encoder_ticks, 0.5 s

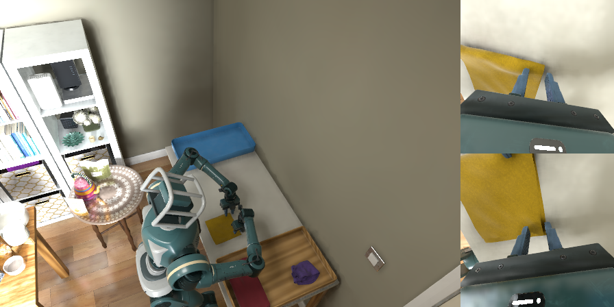R joints 72 6 -92 80 -98 77 -21, 409 70 786, -13 14 -98, 99 10 -12, 31. L joints 77 52 -99 109 -98 70 152, 403 197 788, -5 -13 -99, 99 8 -6, 33. Torso joints 354. Base. Camera -37 -758 2451, 27 62 -73, 93 -36 4
2865,2117,1000,2963,937,2930,1805,31,2919,2642,926,3285,938,2843,3775,33,354,0,0,2048

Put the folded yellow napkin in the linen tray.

2869,2139,1010,3002,920,2918,1921,40,2929,2643,932,3292,948,2861,3779,43,354,0,0,2048
